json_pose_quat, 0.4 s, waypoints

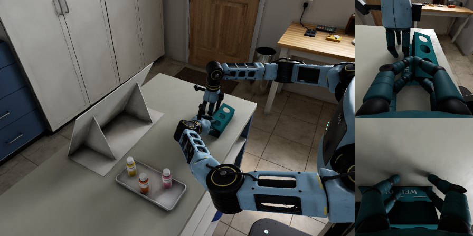R 555 -224 16, 0 0 -100, -5 -100 0, 54, tips 19 -35 131, 19 35 131, -19 35 131, -19 -36 131. L 522 -109 57, -8 -89 -45, -100 7 5, 0, tips 19 3 131, 19 -6 131, -19 -8 131, -19 4 129. Base. Camera 269 654 757, 36 -67 -65, -89 -46 -1
{"right": {"position": [0.555, -0.224, 0.016], "rotation": [0.001, -1.000, 0.027, 0.002], "gripper": 0.054, "thumb": [0.019, -0.035, 0.131], "index": [0.019, 0.035, 0.131], "middle": [-0.019, 0.035, 0.131], "ring": [-0.019, -0.036, 0.131]}, "left": {"position": [0.522, -0.109, 0.057], "rotation": [0.396, 0.591, -0.614, 0.343], "gripper": 0.000, "thumb": [0.019, 0.003, 0.131], "index": [0.019, -0.006, 0.131], "middle": [-0.019, -0.008, 0.131], "ring": [-0.019, 0.004, 0.129]}, "base": [0.000, 0.000, 0.000]}

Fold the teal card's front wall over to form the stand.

{"right": {"position": [0.555, -0.225, 0.005], "rotation": [0.002, -1.000, 0.027, -0.001], "middle": [-0.019, 0.034, 0.133], "ring": [-0.019, -0.034, 0.132]}, "left": {"position": [0.527, -0.111, 0.050], "rotation": [0.413, 0.610, -0.600, 0.312], "thumb": [0.019, -0.020, 0.115], "index": [0.019, 0.028, 0.105], "middle": [-0.019, 0.026, 0.106], "ring": [-0.019, -0.026, 0.107]}}
